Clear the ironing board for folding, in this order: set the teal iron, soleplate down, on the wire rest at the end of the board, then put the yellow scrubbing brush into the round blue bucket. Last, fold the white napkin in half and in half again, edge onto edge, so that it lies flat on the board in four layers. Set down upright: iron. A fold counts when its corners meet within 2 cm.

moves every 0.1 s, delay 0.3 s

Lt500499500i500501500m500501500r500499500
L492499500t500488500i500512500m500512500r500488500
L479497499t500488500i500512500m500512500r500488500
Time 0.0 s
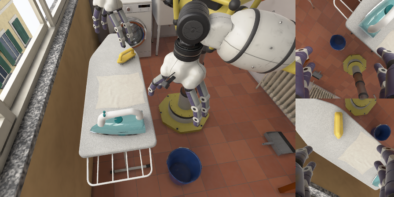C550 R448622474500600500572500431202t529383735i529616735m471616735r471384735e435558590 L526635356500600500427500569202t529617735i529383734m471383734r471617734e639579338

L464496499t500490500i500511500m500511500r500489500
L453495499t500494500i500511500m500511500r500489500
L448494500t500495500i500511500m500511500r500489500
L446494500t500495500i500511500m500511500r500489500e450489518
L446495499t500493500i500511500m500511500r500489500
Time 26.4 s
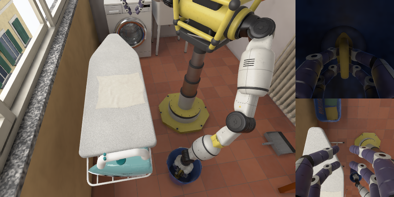C550 R473633586500600500599500516031t529471735i529528735m471528735r471472735e458600691 L570887361500600501430500572000t529512734i529491734m471490734r471511734e627701368

L500505500
L500505500
L500505500
L500504500
L499505500
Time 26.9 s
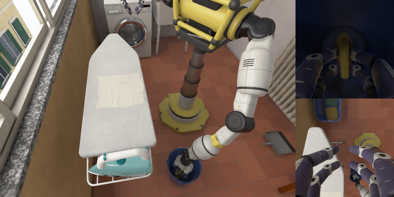C550 R473633586500600500599500516031t529471735i529528735m471528735r471472735e459600691 L570889361500600501431500572000t529512734i529491734m471490734r471511734e627702370

L499505499
L500505500
L501505500499500500500
L501505499
L500505500
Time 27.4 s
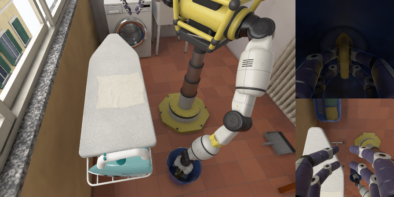C550 R473633586500600500599500516031t529471735i529528735m471528735r471472735e459600691 L570892361500600501431500572000t529512734i529491734m471490734r471511734e626705373

L500499500
hold
hold
hold
L500500500
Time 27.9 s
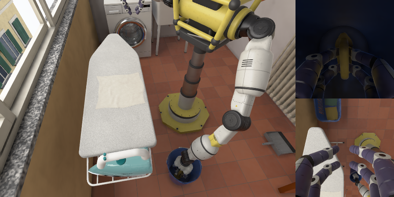C550 R473633586500600500599500516031t529471735i529528735m471528735r471472735e458600691 L570892360500600500430500572000t529512734i529491734m471490734r471511734e626705373

hold
Lt500497499i500504498m500505498r500494498
Lt500501500i500499500m500499500r500499500
Lt500510501i500489501m500490501r500510501
Lt500519500i500478500m500478500r500521500
Li500479500m500480500r500521500
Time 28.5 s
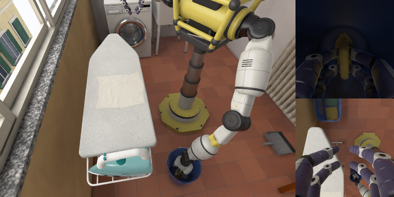C550 R473633586500600500599500516031t529471735i529528735m471528735r471472735e459600691 L570893360500600500430500572000t529512734i529490734m471489734r471511734e626705374

Lt500515500
Lt500506500m500495500
Lt500502500
L500497500
L500488500t500499500
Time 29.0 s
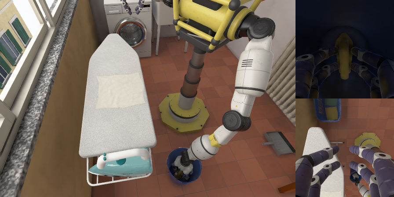C550 R473633586500600500599500516031t529471735i529528735m471528735r471472735e459600691 L570893360500600500430500572043t529535734i529467734m471467734r471533734e626705374

L500477499
L500468499
L500460500
L500452500
L500447499
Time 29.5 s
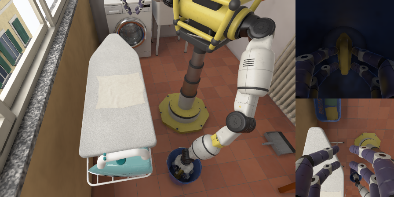C550 R473633586500600500599500516031t529471735i529528735m471528735r471472735e459600691 L570884360500600498431501572043t529534734i529466734m471466734r471534734e629697365

L500445499
L501445500e517460474
L501446500
L500446500503500498500
L500446500
